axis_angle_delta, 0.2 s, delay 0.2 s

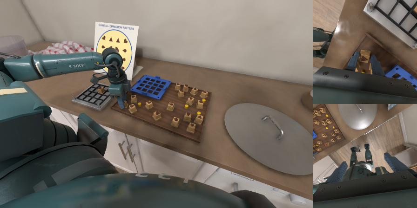R 323 -140 1361, 0 0 -100, 0 -100 0, 110. L 336 421 950, -1 -1 -100, 82 57 -1, 36. Base. Head 37 44. Camera 95 49 1346, 57 43 -70, 60 -80 0

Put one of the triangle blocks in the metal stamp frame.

left position: 0.0 0.0 0.0; rotation: -0.18 -0.98 -0.01 0.1; gripper: 1.3
